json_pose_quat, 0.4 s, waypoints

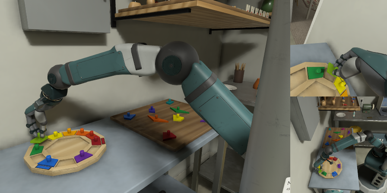R 443 593 56, 2 0 -100, 54 84 1, 6, tips 15 37 125, 23 58 125, 7 57 126. Base. Camera -216 356 367, 94 -20 -28, -20 -98 1
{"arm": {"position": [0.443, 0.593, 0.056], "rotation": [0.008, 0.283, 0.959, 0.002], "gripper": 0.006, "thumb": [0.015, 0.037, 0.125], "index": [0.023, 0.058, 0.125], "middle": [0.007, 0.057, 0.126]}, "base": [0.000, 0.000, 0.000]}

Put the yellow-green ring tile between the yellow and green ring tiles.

{"arm": {"position": [0.439, 0.588, 0.045], "rotation": [0.018, 0.271, 0.963, 0.000], "gripper": 0.000, "thumb": [0.015, 0.043, 0.124], "index": [0.023, 0.056, 0.125], "middle": [0.007, 0.054, 0.125]}}
